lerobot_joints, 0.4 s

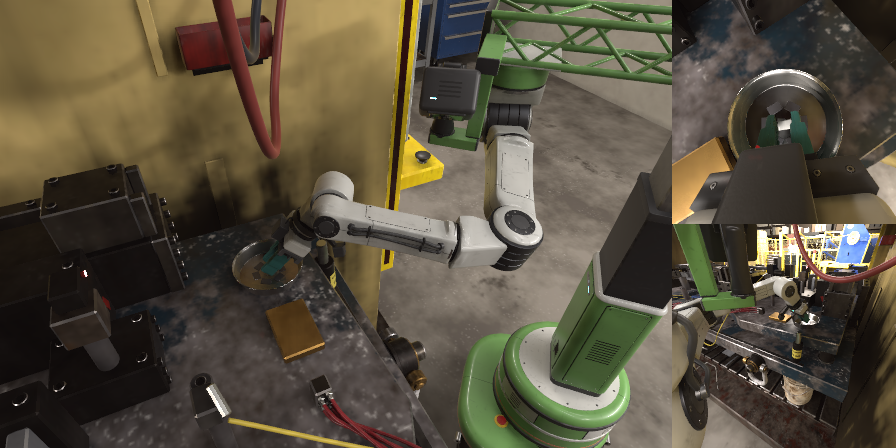R joints -104 81 79 92 -76 -63 -8, 724 470 181, 57 23 -79, 37 -93 0, 21. Torso joints 540. Camera 348 1029 859, 28 -70 -65, -93 -36 -1
{"j1.pos": -104.2, "j2.pos": 80.9, "j3.pos": 79.2, "j4.pos": 91.8, "j5.pos": -75.8, "j6.pos": -63.5, "j7.pos": -8.4, "grip.pos": 22, "t1.pos": 540.5}

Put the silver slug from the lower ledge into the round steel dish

{"j1.pos": -104.3, "j2.pos": 80.9, "j3.pos": 79.2, "j4.pos": 91.9, "j5.pos": -75.5, "j6.pos": -63.4, "j7.pos": -8.6, "grip.pos": 38, "t1.pos": 540.5}
